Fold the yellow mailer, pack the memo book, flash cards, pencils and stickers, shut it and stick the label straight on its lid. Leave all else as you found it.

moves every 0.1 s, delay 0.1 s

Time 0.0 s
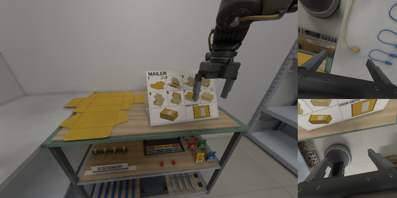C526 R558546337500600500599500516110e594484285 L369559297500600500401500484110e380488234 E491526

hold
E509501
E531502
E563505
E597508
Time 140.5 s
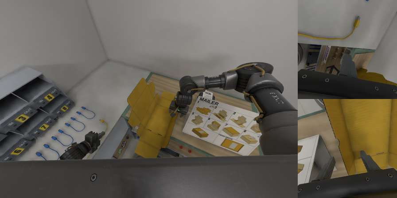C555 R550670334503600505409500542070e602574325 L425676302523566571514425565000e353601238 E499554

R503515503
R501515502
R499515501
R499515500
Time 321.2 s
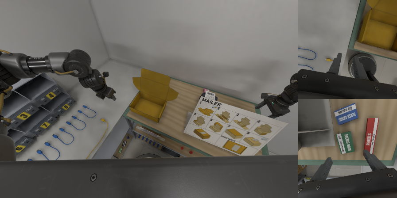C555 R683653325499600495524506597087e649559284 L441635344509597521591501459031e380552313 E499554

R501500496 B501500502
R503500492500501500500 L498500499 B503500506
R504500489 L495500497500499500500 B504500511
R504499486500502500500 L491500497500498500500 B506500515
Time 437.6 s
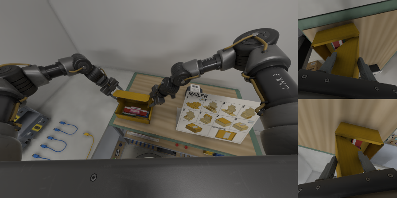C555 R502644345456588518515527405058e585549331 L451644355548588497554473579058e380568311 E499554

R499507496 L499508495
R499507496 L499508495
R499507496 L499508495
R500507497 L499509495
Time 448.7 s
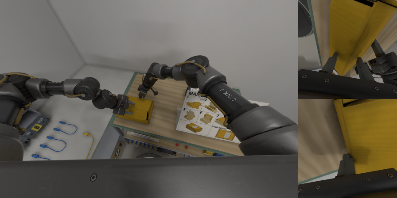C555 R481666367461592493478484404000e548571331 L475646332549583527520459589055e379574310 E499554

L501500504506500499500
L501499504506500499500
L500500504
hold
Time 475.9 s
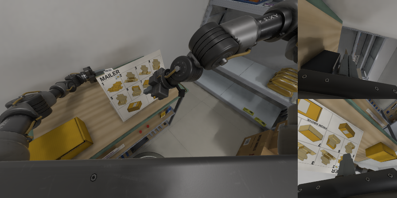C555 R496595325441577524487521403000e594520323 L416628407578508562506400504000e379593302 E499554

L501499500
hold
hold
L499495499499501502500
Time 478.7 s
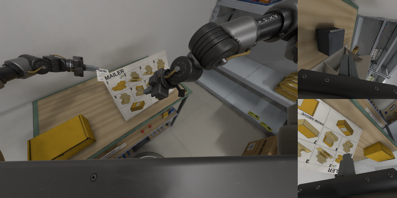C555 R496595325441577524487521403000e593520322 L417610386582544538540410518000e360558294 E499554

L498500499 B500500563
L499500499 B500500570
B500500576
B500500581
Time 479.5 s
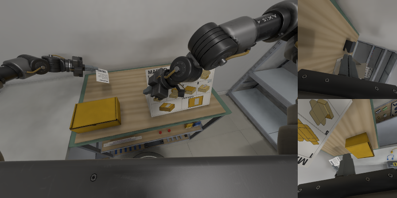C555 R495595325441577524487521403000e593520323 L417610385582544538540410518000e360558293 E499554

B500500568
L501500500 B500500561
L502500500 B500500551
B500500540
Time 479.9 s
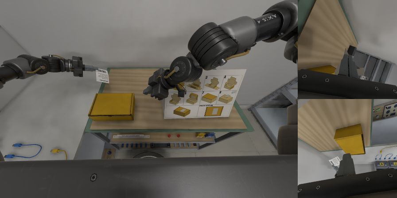C555 R496595325442577524487521403000e593520323 L417610385582544538540410518000e361558293 E499554

B500500529
L502500501 B500500517
R502500500 L503500501
hold
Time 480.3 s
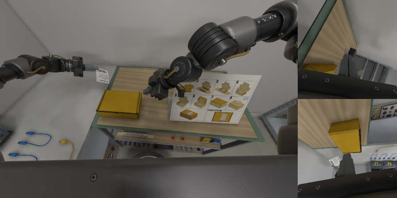C555 R496595325442577525487521403000e593520323 L417610386582544538540410518000e361558294 E499554

hold
hold
hold
hold
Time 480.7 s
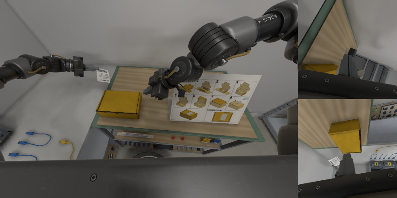C555 R496595325441577524487521403000e593520323 L418610386582544538540410518000e361558294 E499554

R497503502499500499514 L508499494500503500500
R495507503498500499509 L516497489500506501500
R493509504497499498500 L521497485500507501500
R492510504497499498505 L521496485500507501500
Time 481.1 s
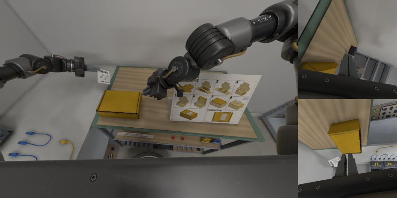C555 R494597326442579523488519403012e591522324 L422609382583544533542410515000e361557294 E499554

R491509503497499498500 L520497484500507501500
R491509503498500498507 L520496484500508501500
R492509503498500498500 L520497484499508501500
R492509503497500498504 L521497484499508501500
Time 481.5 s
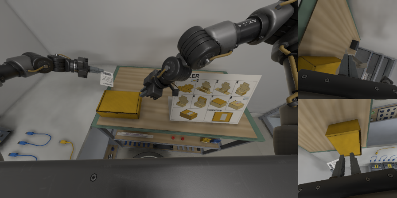C555 R491601327445581519489516402015e587524326 L430608376586546524544411511000e361555294 E499554

R493509504497500499500 L520497484499507501500
R493509503497499499504 L520497484500507501500
R493509503498499498500 L519497484500508501500
R492508504498499498503 L518498484500508501500
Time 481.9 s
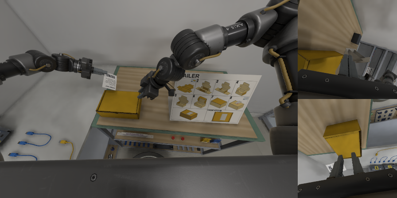C555 R488605328446583516490512401023e583527328 L438607370587547516546412507000e362554295 E499554

R492508504497500498500 L518501484500507501500
R492508504497500498504 L519506484500505501500
R492508504497500498500 L520509484500505501500
R492509504498499498504 L520509484499505500500
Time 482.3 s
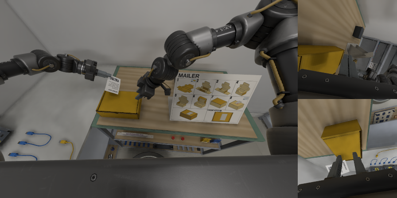C555 R484608330449585512491509401030e579529329 L445609364587548509548412503000e363554297 E499554

R492509504498499499500 L519508485499505500500
R492509503497499499504 L519507485500505501500
R492509503497500498500 L520508484500505501500
R492509504497500498503 L520508484500505501500e506499506
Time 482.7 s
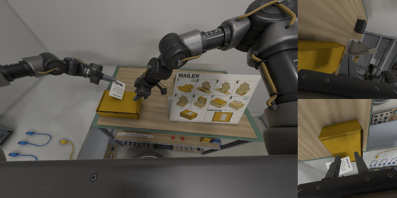C555 R481612331450586508492505400038e575531330 L453612358587549502549413501000e365555298 E499554

R492509504498500498500 L520509484500505500500
R492509504498499498504 L519508485500505500500
R493509504497499498500 L520508485500505501500
R493508503 L519507486500505501500
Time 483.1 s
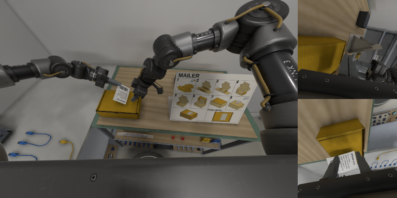C555 R478615333453588505493502400045e570533331 L461615352587550497549413497000e367555301 E499554

R496505502498500499500 L513505490
L505503495
hold
hold
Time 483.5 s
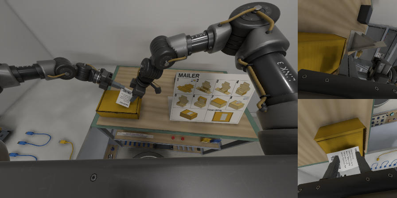C555 R477616334454589503493500400045e568534331 L464616349586550494550413496000e368556302 E499554

hold
hold
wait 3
L500501500
L499503500
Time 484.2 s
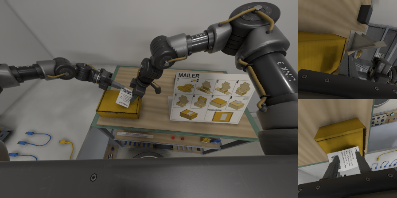C555 R477616334454588503493500400045e569534331 L464616349586550494550413496000e368556302 E499554

L499505500
L498506500
L498506500
L497506500
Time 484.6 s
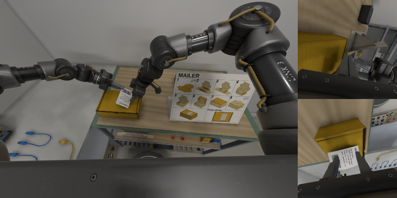C555 R477616334454588503493500400045e569534331 L463618349586550494550413496000e368557302 E499554

L497506500500499501500
L497506500500499502500
L498506500500500502500
L498506500500500503500
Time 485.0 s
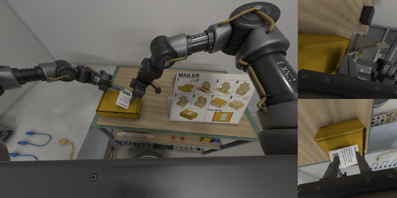C555 R477616334454588503493500400045e569534331 L462621349586551495551414497000e368557302 E499554

L497506500500500503500
L496506500500500503500
L496506501500500503500
L497506501500500503500
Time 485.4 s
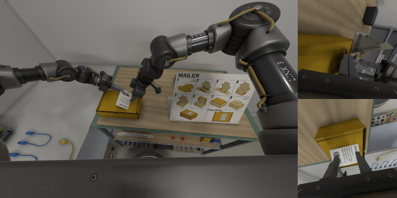C555 R477616334454588503493500400045e568534331 L461623350584554495554416496000e369557303 E499554

L497506501501500503500
L497506501501500503500
L497506500500500503500
L497506500500500503500
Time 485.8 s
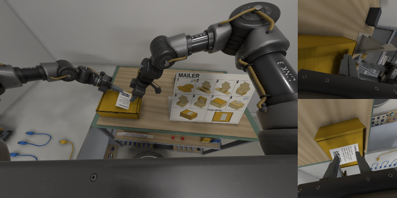C555 R477616334454588503493500400045e568534331 L459625350582558495557418496000e369556303 E499554

L497506500500500503500
L497506500500500503500
L497506500500500503500
hold
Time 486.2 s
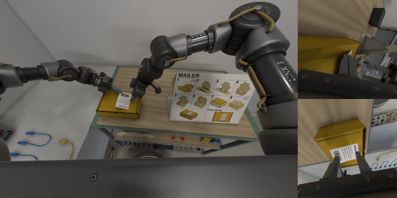C555 R477616334454588503493500400045e569534331 L458628350580560495560420496000e370556304 E499554

hold
L500500500
hold
hold
R493506501e491501501 L500500500
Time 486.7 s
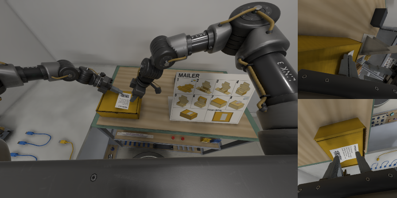C555 R477616334454588503493500400045e569534331 L458629350579562495562421496000e370556304 E499554

R485513502
R479517502
R479518502
R479517502
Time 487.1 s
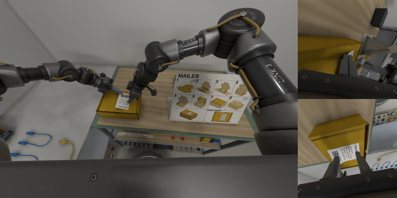C555 R470623334454589503493500400045e561539332 L458630350579562495561421496000e370556304 E499554

R480517501
R486514500
R492510500
R496508500
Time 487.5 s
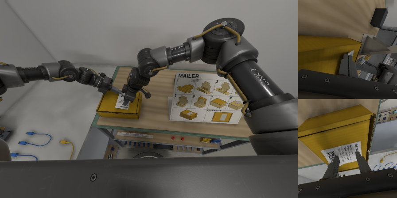C555 R464628335454589503493500400045e555543332 L458629350579562495561421496000e370556304 E499554

R497507500
hold
hold
hold
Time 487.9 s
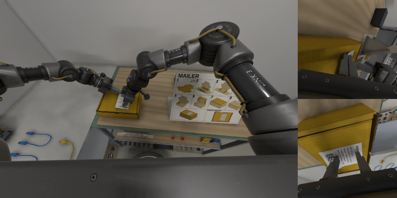C555 R464630335454588503493500400045e554545332 L458629350579562495561421496000e370556304 E499554

hold
R500500500
R500501500
hold
R500502499
R500502500
R500503499
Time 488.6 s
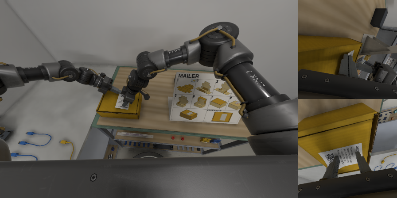C555 R463631335454588503493500400045e554546332 L458629350579562495561421496000e370556304 E499554

R500503500
R500503499
R500502500
R500502500
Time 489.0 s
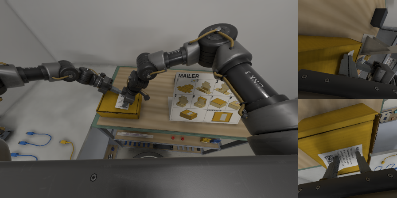C555 R463632334454588503493500400045e554546332 L458629350579562495561421496000e370556304 E499554

R500503500
R500504500
R500505500500500500500
R500500500
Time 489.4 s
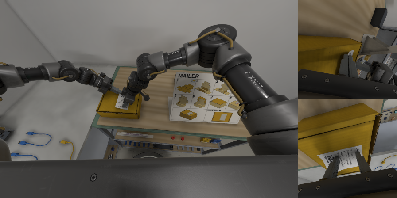C554 R463632335453588504493501400045e553547333 L458629350579562495561421496001e370556304 E499554

hold
hold
hold
hold
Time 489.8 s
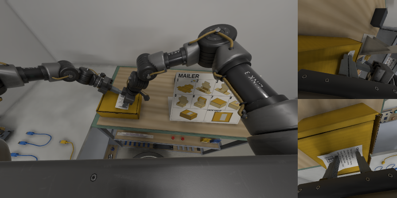C555 R463632334453588504493501400045e554547332 L458629350579562495561421496000e370556304 E499554

hold
hold
R500502500
hold
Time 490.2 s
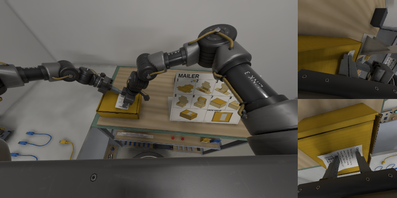C555 R463632335453588504493501400045e554547333 L458629350579562495561421496000e370556304 E499554

hold
R500503500
hold
hold
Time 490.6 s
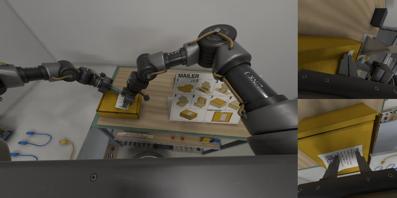C555 R463632335453588504493501400045e553547333 L458629350579562495561421496001e370556304 E499554

R501503500
hold
hold
L500500501500500500508
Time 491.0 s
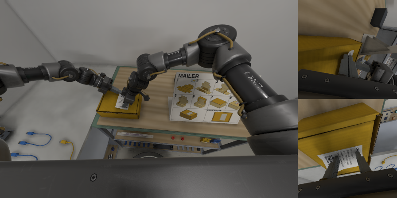C554 R463632335453588504493501400045e554547333 L458629350579562495561421496001e370556304 E499554

hold
hold
L500500500
R501504500
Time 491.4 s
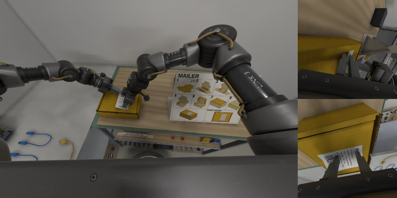C554 R463632335453588504493501400045e554547333 L458629350579562495561421495007e370556305 E499554

L498498500
R501503500 L497497501
L496496501
L496496501
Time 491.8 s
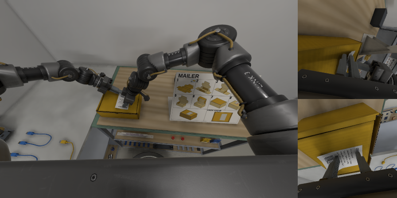C554 R463632335453588504493501400045e554547333 L457629350579562495561421495007e370556304 E499554

L497496500
L496496500
L495496500
L493495501
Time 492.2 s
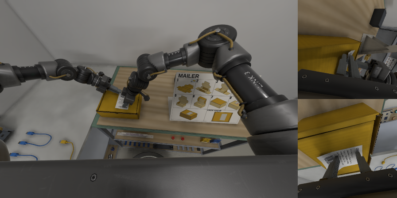C554 R463632335453588504493501400045e554547333 L455627350579562495561421495007e369555303 E499554

L493494501
L492493501
L492494500
L493495500
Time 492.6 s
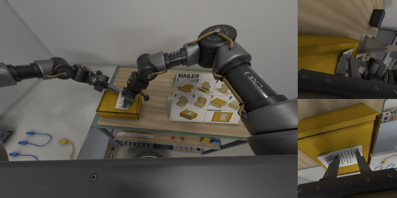C554 R463632335453588504493501400045e554547333 L452625351579562495561421495007e367553301 E499554

L496497500
L498499501
hold
hold
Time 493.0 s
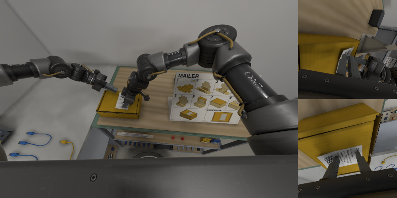C554 R463632335453588504493501400045e554547333 L451624350579562495561421495007e366553301 E499554

hold
hold
L504503496500500501500
L507506492500500502503
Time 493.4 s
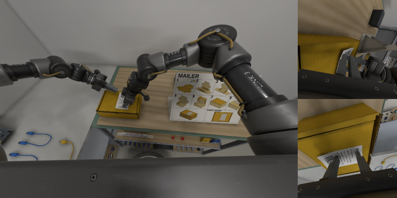C554 R463632335453588504493501400045e554547333 L451624350579562495561421495007e367553301 E499554

L509508489500500503503
L509508489500500504503
L509509488500500504503
L509509488500500503489
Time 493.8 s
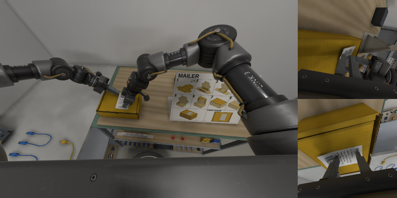C554 R463632335453588504493501400045e554547333 L454627346576565495565424495011e367553301 E499554

L508508488500500503500
R500504500 L507507489500500503500
L505505493
hold
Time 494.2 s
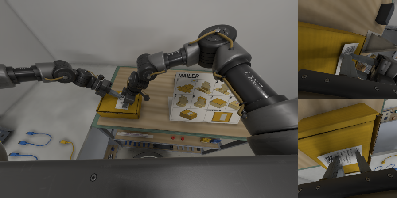C554 R463632335453588504493501400045e553547333 L457630342573568496568427495000e367554302 E499554

R501503500
L500500500
hold
hold
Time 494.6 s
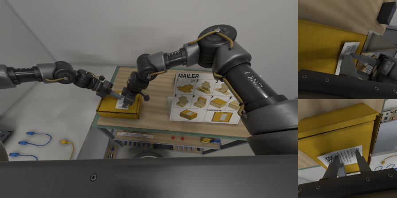C555 R463632335453588504493501400045e554547333 L458630341573568495568427495000e367554302 E499554

hold
hold
R500504500 L500501501
L500502501
L500503501
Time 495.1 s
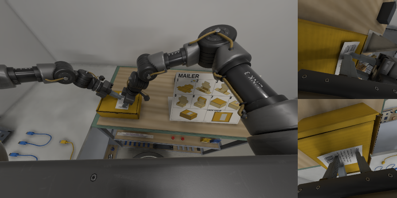C554 R463632335453588504493501400045e554547333 L458630341573568495568427495000e367554302 E499554

R501503500 L500503500
L500503500
L500503500
L500503501
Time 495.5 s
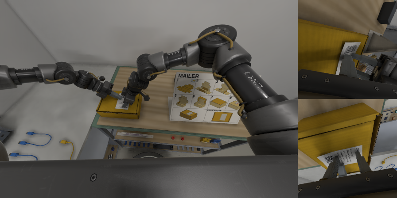C555 R463632335453588504493501400045e554547333 L458631341573568495568427495000e368555302 E499554

hold
L500502501
R501504500 L500503500
L500504500
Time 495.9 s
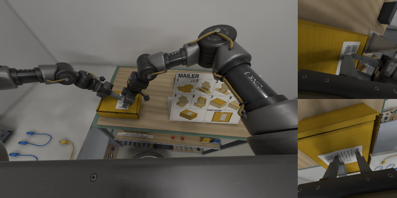C554 R463632335453588504493501400045e554547333 L457632342573568496568427495000e368555302 E499554

L500500500
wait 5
L500501501
hold
L500502502
L499502505
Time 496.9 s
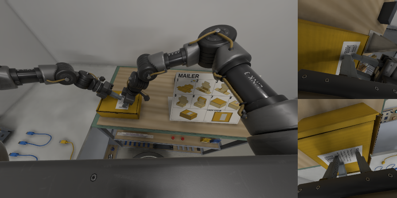C554 R463632335453588504493501400045e554547333 L457632341573568495568427495000e368555302 E499554

L498502509
L498502512
L498502512
L498502512
